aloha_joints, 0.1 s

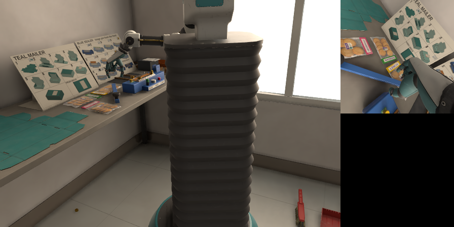R joints -2 35 99 34 -59 2, 445 -408 889, -1 0 -100, 100 5 -1, 34, tips 15 14 125, 15 82 126, 6 44 74, -10 40 66, -21 39 60. Torso joints 459. Base. Camera 96 1105 1277, 3 -92 -38, -100 -2 -5
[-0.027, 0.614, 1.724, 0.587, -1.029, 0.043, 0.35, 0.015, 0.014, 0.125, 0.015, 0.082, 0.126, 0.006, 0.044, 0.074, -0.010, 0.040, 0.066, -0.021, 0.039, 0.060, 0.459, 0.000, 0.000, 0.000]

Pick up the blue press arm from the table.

[0.100, 0.676, 1.490, 0.831, -0.976, -0.268, 0.26, 0.016, 0.027, 0.122, 0.016, 0.068, 0.123, 0.006, 0.044, 0.073, -0.010, 0.040, 0.064, -0.021, 0.039, 0.059, 0.459, 0.000, 0.000, 0.000]
